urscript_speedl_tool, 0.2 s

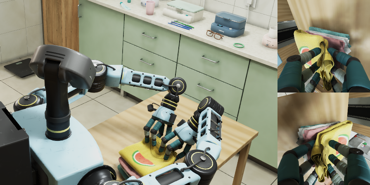R 159 867 1113, -59 80 -13, -68 -57 -46, 24, tips 19 -22 131, 19 18 131, -19 18 130, -19 -18 130. L 112 868 1180, -33 80 -50, 68 57 46, 12, tips 18 15 131, 19 -14 131, -19 -15 130, -19 14 129. Base. Camera 1766, 3 49 87, 100 -7 0

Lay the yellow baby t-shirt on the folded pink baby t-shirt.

speedl(in_tool([-0.006, -0.011, -0.027, 0.28, 0.01, -0.06]), a=5) # right
rq_move(138) # right
set_thumb([0.000, -0.006, 0.002]) # right
set_index([0.000, 0.005, 0.002]) # right
set_middle([0.000, 0.005, 0.002]) # right
set_ring([0.000, -0.005, 0.000]) # right
speedl(in_tool([-0.001, 0.008, -0.027, -0.26, 0.00, 0.06]), a=5) # left
rq_move(158) # left
set_thumb([0.002, 0.025, -0.003]) # left
set_index([0.000, -0.023, -0.002]) # left
set_middle([0.000, -0.025, -0.002]) # left
set_ring([0.000, 0.024, 0.001]) # left
set_base([0.000, 0.000, 0.00])
